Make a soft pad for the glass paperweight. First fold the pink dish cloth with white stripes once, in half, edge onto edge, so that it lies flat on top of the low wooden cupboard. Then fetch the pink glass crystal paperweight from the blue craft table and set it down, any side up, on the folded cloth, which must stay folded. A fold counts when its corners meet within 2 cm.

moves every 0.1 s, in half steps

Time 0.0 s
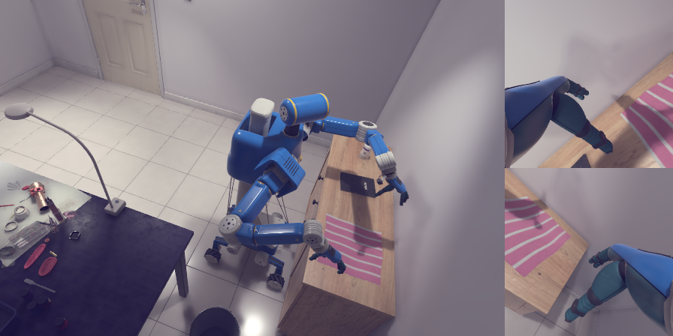C546 R606772384500600500594500466096t515488623i521606624m504606625e509757408 L693756463500600500406500534096t515512623i521394624m504394625e677729553

R498496504t500501500i500499500m500499500 L498498504t500499500i500501500m500501500
R502500505t500512501i500488501m500488500 L494502504t500489501i500512501m500512500
R508506510t500511501i500487501 L487512505i500513501
R518512517t500514501i500487501m500488500 L477522507t500486501i500513501m500512500
R524518524t500513500i500488500m500488500 L468532507t500487500i500512500m500512500
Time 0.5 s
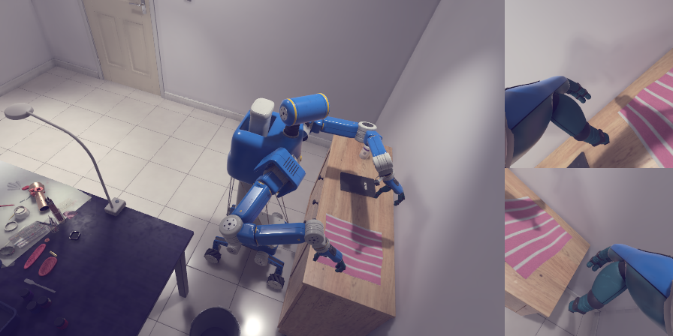C546 R608774385499600500594501466075t515502625i521591626m504593625e510756407 L690759463500600500406500534076t515498624i521409626m504407625e677730553

R529522529t500512500i500489500m500488500 L461540508t500487500i500511500m500512500
R532526530t500512500i500490500m500488500 L456546510t500488500i500510500m500512500
R534526531t500511500i500490500m500488500 L453548511t500489500i500510500m500512500
R534528531498498499500t500504500i500498500m500499500 L453548511500498500500t500496500i500503500m500501500
R533528533t501513498i500491499m500496499 L454548510t501487498i500509499m500504499
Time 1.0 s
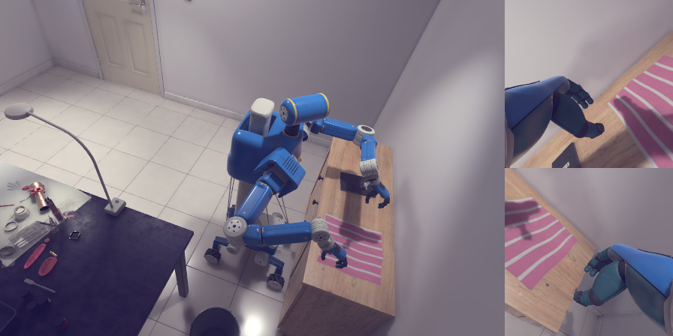C546 R617782392499600500594501467046t515517624i521577626m504579625e513755404 L680771465500600500406500533046t515483624i521423626m504421625e677737554

R534528531t500499500i500498500m500499500 L454546510t500497500i500503500m500503500
R533528533t500508499i500491499m500494499 L454548510t500493499i500508499m500506499
R536526532t499497500i500501500m500497500 L456548510t499503501i500499500m500502500e496526494
R534526531501498498500t500499500 L456548510i500498500e496522494
R534526531 L454546510
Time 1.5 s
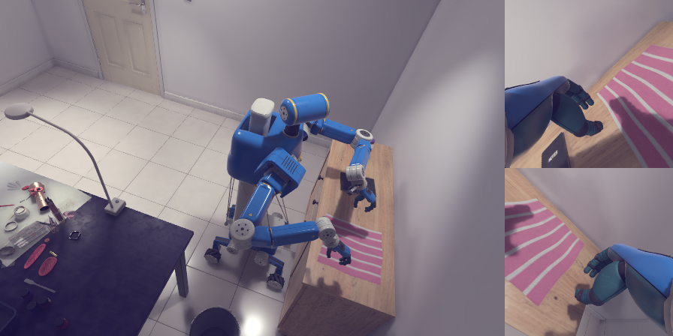C546 R625789399500600500595500467038t515520624i521573625m504574625e519752401 L669784467500600500406500533039t515480624i521427625m504426625e677744553

R533528533 L454548510
R534528531e535480481 L454548510
R532526530 L458546509
R529524529 L461540508500498500500
R524518524 L468532507
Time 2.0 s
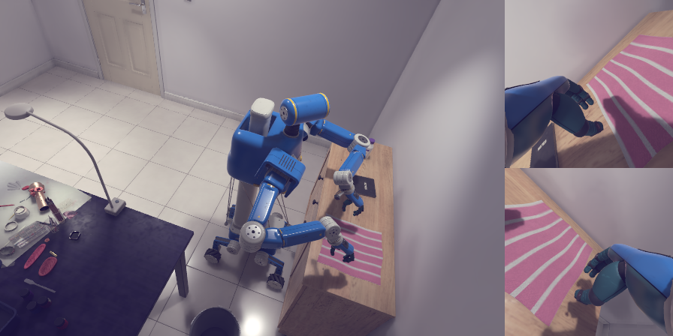C546 R633796406500600500595500468039t515520624i521574625m504574625e528748396 L659795468500600500405500532040t515480625i521426625m504426625e675751551

R518512517 L472524507
R510506511 L482514505
hold
hold
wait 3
R498496504 L500496504
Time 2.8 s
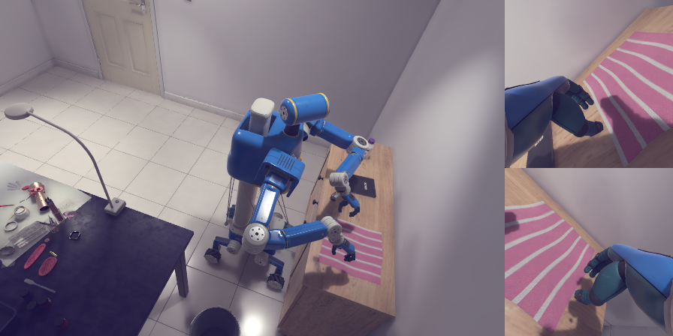C546 R635798408500600500595500468039t515520624i521574625m504574625e531749395 L656798469500600500405500532040t515480625i521426625m504426625e674754550

R498494504 L500494504
hold
hold
hold
R516508494 L516508494
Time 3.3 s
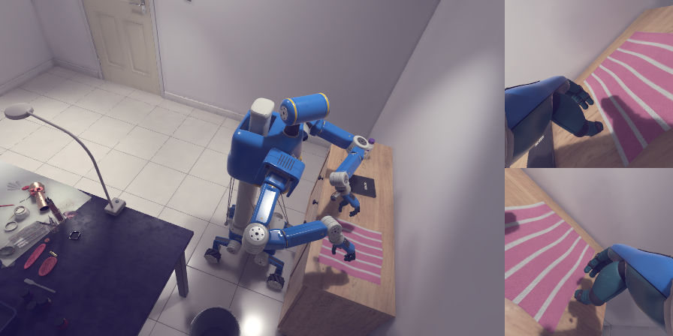C546 R636798408500600500595500468039t515520624i521574625m504574625e531749395 L656798469500600500405500532040t515480625i521426625m504426625e674753550

R537520486 L535522485
R557532478 L556536475
R565540473 L564542470e498508499
R557542476 L556540473e498508499
R541540483 L541538483e497508497
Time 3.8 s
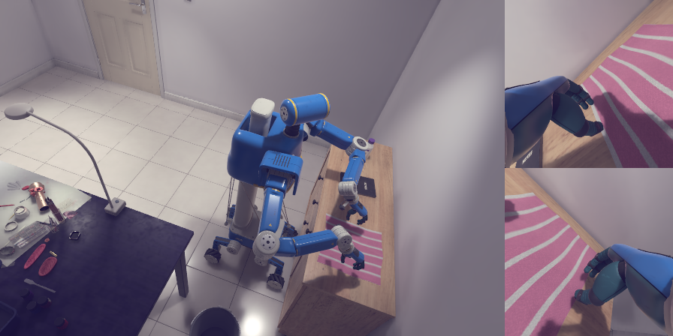C546 R649807402500600500595500468039t515520624i521574625m504574625e542758394 L669807463500600501405500532040t515480625i521426625m504426625e674755550

R523536493 L522536490
R512534499 L511536496
R506534501 L504536500
R502532501 L502534501
R500520500 L501520503
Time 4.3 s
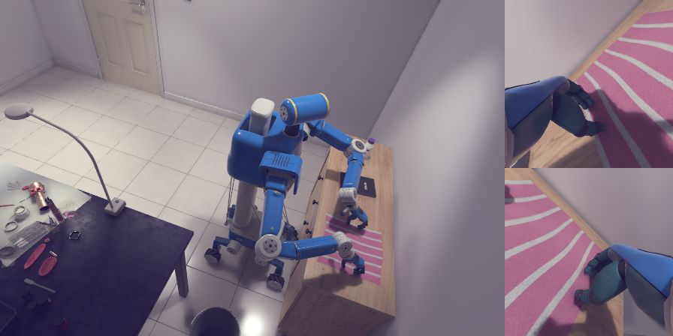C546 R651816401500600500595500468039t515520624i521574625m504574625e546765395 L672816461500600500405500532040t515480625i521426625m504426625e673759550

R499506502
hold
hold
Lm500500501
R499498502
R499502502
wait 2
Rt500504500i500495500m500496500 Lt500494500i500505500m500505500
hold
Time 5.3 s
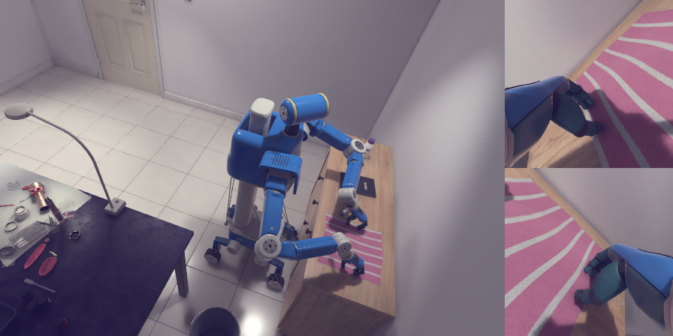C546 R652817401500600500595500468038t515520624i521573625m504573625e546766395 L672816462501600500405500532038t515480625i521427625m504426625e672760550

Rm500496500 Li500505500m500505500
Rt500504500i500495500m500496500 Lt500495500i500505500m500505500
Ri500495500m500496500 Lt500495500i500505500m500505500
Rt500504500i500495500m500496500 Lt500495500i500505500m500505500
Rt500504500i500495500m500496500 Lt500494500i500505500m500505500
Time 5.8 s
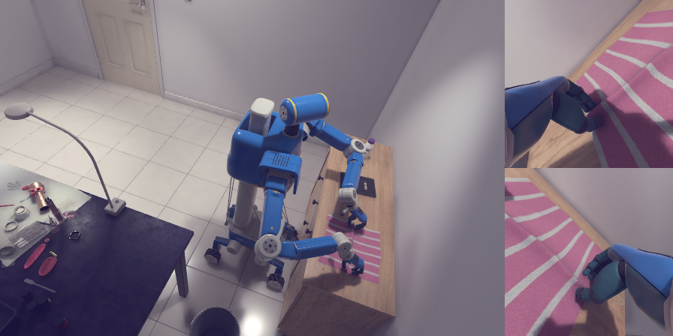C546 R652817401500600500595500468027t515524624i521566625m504567625e546766395 L672816462500600500405500532023t515472625i521435625m504435625e672760550

Rt500504500i500495500m500496500 Lt500494500i500505500m500505500
Rt500504500i500495500m500496500 Lt500494500i500505500m500505500
Rt500504500i500495500m500496500 Lt500494499i500505500m500505500
Rt500504500i500495500m500496500 Lt500493499i500505500m500505500
Rt500505500i500494500m500496500 Li500506500m500505500
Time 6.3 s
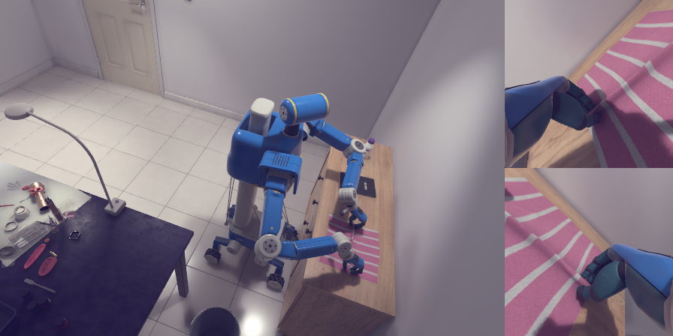C546 R652817401500600500595500468016t515529624i521559626m504561625e546766395 L672816462500600500405500532007t515464624i521442626m504442625e672760550

Rt500505500i500494500m500496500 Lt500496500i500506500m500505500
Rt500505500i500494500m500496500 Lt500496500i500506500m500505500
Rt500505500i500494499m500496500 Lt500496500i500507499m500505500
Rt500505500i500493498m500496500 Lt500494500i500508498m500506500
Rt500505500m500496500 Lt500498500m500506500
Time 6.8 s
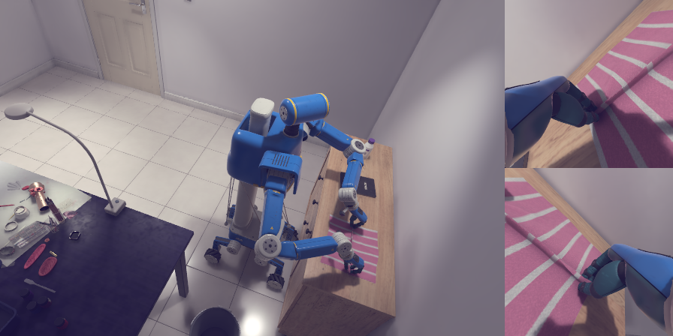C546 R652817401500600500595500468002t515535625i521550625m504554625e546766395 L672816462500600500405500532000t515462625i522447626m504449626e672760550

Rt500505500m500496500 Lt501491497i499508497m500503498
Rt500501499m500496500 Lt502479492i498515494m500506496
Rt500501499m500495500 Lt504468486i497522490m501509494
Rt500503499i500498500m500497500 Lt504467485i496523489
Rt501514496i499495498m500498498
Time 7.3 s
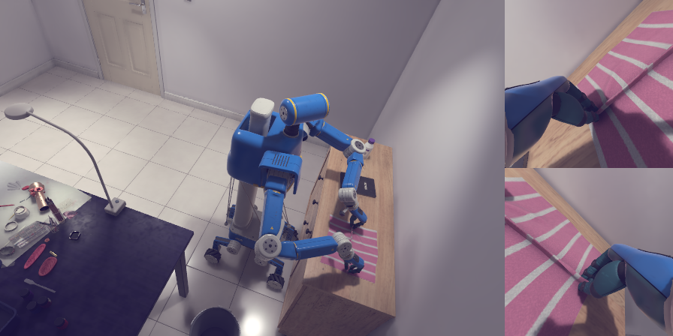C546 R652817401500600500595500468000t515535625i522549625m504549625e546766395 L672816462500600500405500532000t515462625i522449626m505451625e672760550

Rt502525491i498488494m500496496
Rt503532486i497483491m501493495 Lm499509495
R500500500i498482491 L501498503
R500486500 L501486503
R499468502 L501470503
